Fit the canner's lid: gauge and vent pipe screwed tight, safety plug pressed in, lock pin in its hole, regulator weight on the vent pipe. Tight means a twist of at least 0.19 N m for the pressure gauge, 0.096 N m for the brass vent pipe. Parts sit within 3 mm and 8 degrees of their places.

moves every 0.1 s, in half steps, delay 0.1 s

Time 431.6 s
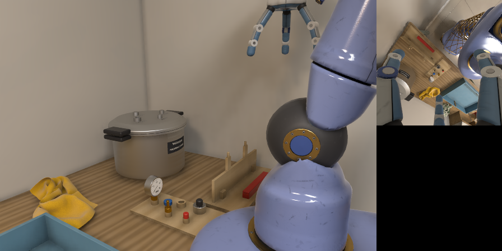C514 R558501428500600500467500405142t500418647i571541647m429541647e573452349

hold
R500494500
R500480500e500482500
R500468500e500464500
R500464500e500458500
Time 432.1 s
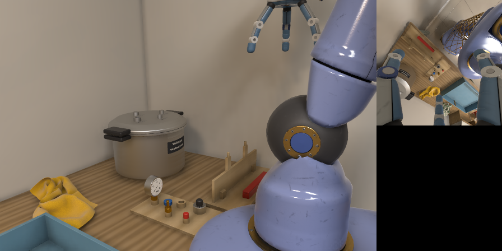C514 R558497428500600500467500406142t500418647i571541647m429541647e573448349

R500474500e500470500
hold
hold
R500498500
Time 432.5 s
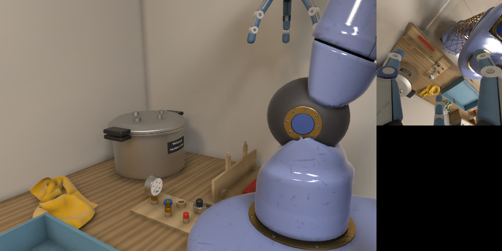C514 R558494428500600500467500406142t500418647i571541647m429541647e573445349

hold
hold
R484494501
R465494504t500503500i498499500m502499500
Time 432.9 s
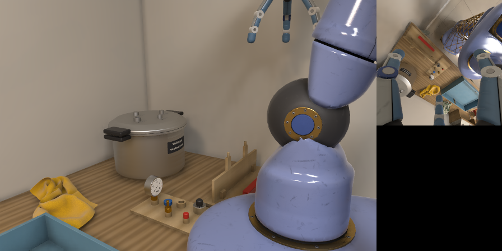C514 R557493428500600500467500406142t500418647i571541647m429541647e572445349

R438514506500502500500t500505500i496498500m504498500
R416540505500506500500t500507500i494497500m506497500
R407560505500508500500t500510500i491495500m509495500
R406572507500508500500t500510500i491494500m509494500
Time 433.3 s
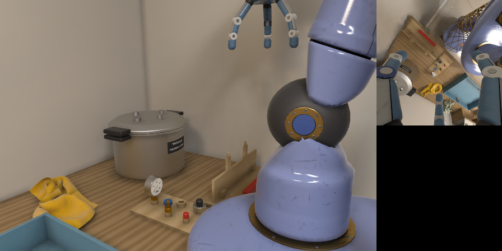C514 R541500430501600500464500407131t500426647i564537647m436537647e566443352

R408578508501508503500t500508500i491495500m509494500
R411580507501508503500t500506500i491495500m509495500
R413580506502508501500t500505500i491495500m509495500
R413580506502508501500t500505500i491495500m509495500
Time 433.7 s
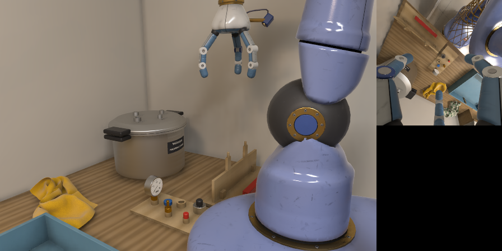C514 R523517431501600500459500409107t500436647i552530647m448530647e555440358

R411582507501508503500t500507500i491495500m509495500
R412586505501508503500t500508500i491494500m510495500
R412590503501508503500t500508500i490494500m510494500
R412592503502508501500t500508500i490494500m510494500
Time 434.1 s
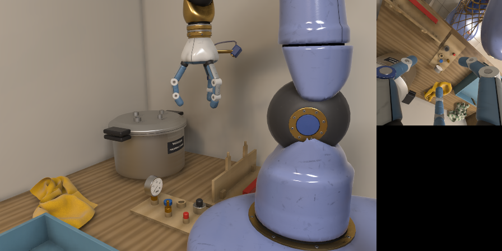C514 R504535432501600499454500411085t500445647i542524647m459524647e536441365

R412594503502508501500t500508500i490494500m510494500
R413598506501508503500t500508500i491495500m506497500
R419602509503508504500t500510500i495497500m505497500
R427602510503508504500t500512500i496498500m504498500
